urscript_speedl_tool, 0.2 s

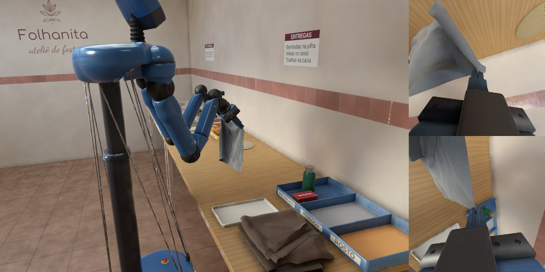R 181 385 1510, 61 77 19, 74 -64 22, 2. L 111 387 1745, 62 77 16, 14 -31 94, 2. Base. Camera 720, -1 28 96, 100 4 0

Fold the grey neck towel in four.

speedl(in_tool([0.005, -0.005, 0.004, -0.04, 0.02, -0.04]), a=5) # right
rq_move(254) # right
speedl(in_tool([-0.002, -0.003, -0.003, -0.01, 0.00, 0.39]), a=5) # left
rq_move(255) # left
set_base([0.000, 0.000, 0.00])
